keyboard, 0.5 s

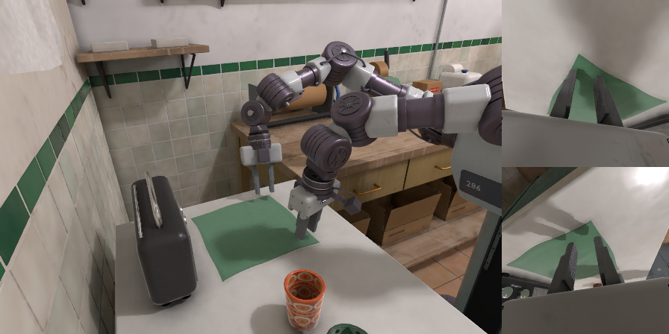R 19 429 715, 6 94 -34, 98 0 18, 30. L 104 432 534, -11 98 13, -76 0 -65, 30. Camera 1303, -2 43 90, 100 5 0

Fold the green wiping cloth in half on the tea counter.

R> f10 s1 L> f11
